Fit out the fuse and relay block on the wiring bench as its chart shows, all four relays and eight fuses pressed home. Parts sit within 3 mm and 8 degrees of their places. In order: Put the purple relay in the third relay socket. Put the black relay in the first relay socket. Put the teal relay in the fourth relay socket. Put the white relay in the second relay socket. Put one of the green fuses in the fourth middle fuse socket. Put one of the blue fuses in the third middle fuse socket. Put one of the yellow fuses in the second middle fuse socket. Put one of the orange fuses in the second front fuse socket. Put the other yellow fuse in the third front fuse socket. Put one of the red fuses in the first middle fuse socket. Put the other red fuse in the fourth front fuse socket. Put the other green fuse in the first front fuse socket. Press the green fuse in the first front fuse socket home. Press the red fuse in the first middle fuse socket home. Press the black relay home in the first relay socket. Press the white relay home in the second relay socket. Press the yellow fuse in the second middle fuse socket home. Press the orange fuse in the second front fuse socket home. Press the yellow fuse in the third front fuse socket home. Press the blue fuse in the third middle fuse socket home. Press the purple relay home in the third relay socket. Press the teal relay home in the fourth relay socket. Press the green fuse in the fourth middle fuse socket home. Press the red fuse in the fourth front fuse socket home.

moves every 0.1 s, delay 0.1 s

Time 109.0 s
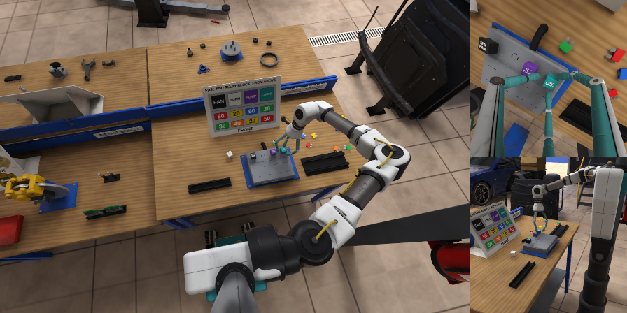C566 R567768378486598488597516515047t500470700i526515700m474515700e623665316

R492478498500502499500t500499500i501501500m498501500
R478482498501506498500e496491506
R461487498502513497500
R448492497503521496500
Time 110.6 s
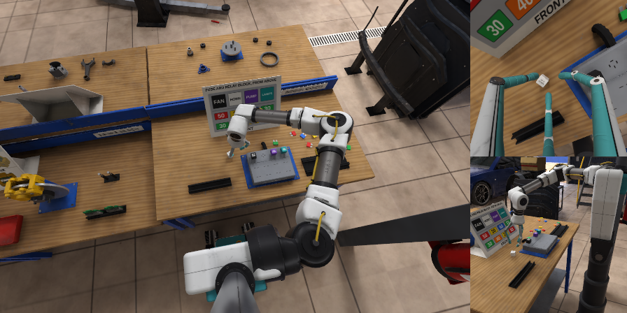C566 R501767377496598517557516420050t500469700i527516700m473516700e586662344

R484515499
hold
hold
R499500498500500500500
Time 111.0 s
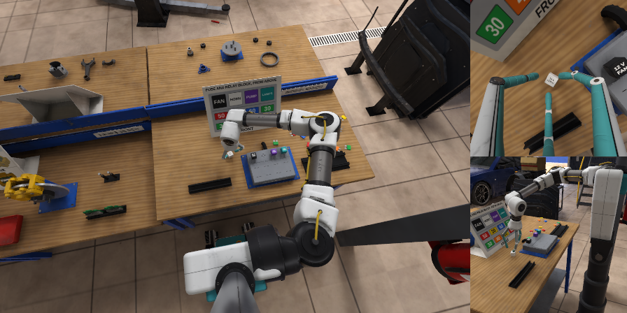C566 R496772377496598520549519415050t500469700i527516700m473516700e579665346

hold
hold
R499499499
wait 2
R499503498500499499500
R500508498500497499500
R500513498
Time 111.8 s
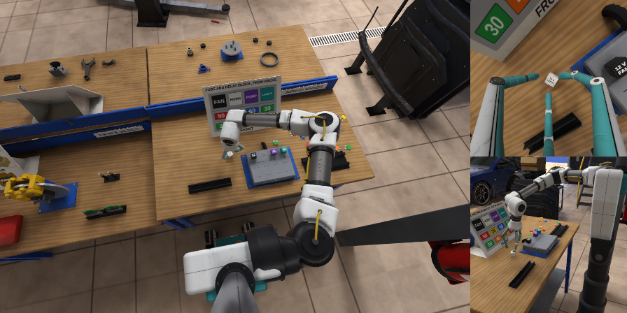C566 R496772377497598520550519415050t500469700i527516700m473516700e578666346

R500516499
R500515499
R500513499t500504500i497498500m503499500
R500509499t500510500i493496500m507496500
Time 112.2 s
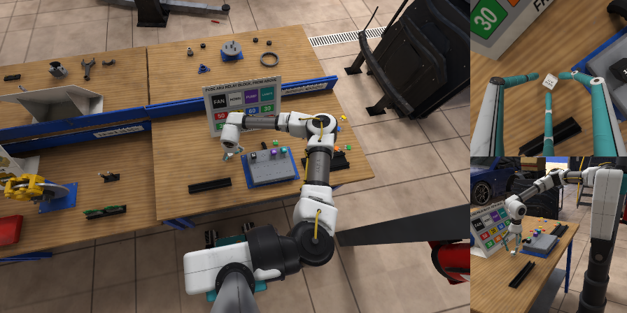C566 R496778377497598519551518416050t500469700i527516700m473516700e578668346

R500506498t500513500i489494500m510494500
Rt500506500i496497500m509494500
Rt500503500i495497500m504497500
R499500499t500504498i495498498m504498498
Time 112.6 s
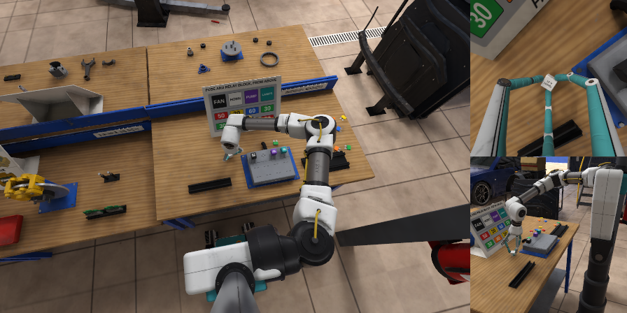C566 R496780377497598519551518416029t500481700i520510700m481510700e577670346

Rt500510497i488494496m510495496
R499498499t500511496i486493495m514493495
R499495499t500508498i489494497m512494497
R499490498
